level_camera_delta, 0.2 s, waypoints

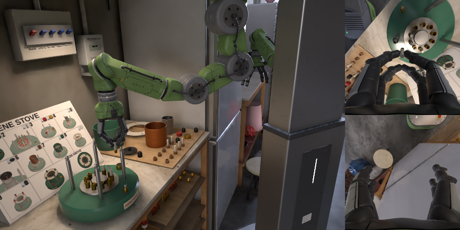R 471 315 1445, 0 100 0, -91 0 -41, 126, tips 18 -74 147, 18 74 147, -18 74 147, -18 -74 147. L -220 360 790, 0 100 0, -92 0 -39, 5, tips 18 9 146, 18 -12 146, -18 -7 146, -18 4 146. Base. Camera 542, -1 33 95, 100 4 0

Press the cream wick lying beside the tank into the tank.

R500500500500500500500 L479499463499486500495t500492496i500511495m500511495r500488495 B500500500
